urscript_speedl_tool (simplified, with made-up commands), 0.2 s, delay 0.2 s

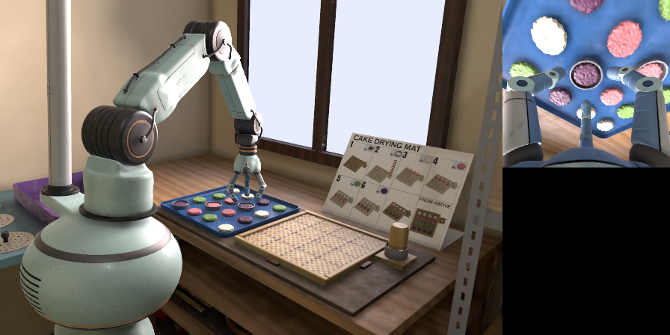R -5 487 1401, 0 100 -1, -85 0 52, 68, tips 0 -42 147, 36 21 146, -36 21 147. Base. Camera 1349, 1 26 96, 100 -2 0

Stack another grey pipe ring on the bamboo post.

speedl(in_tool([0.000, 0.001, 0.051, 0.00, 0.00, 0.00]), a=5)
rq_move(133)
set_thumb([0.000, 0.000, 0.000])
set_index([0.000, 0.000, 0.000])
set_middle([0.000, 0.000, 0.000])
set_base([0.000, 0.000, 0.00])
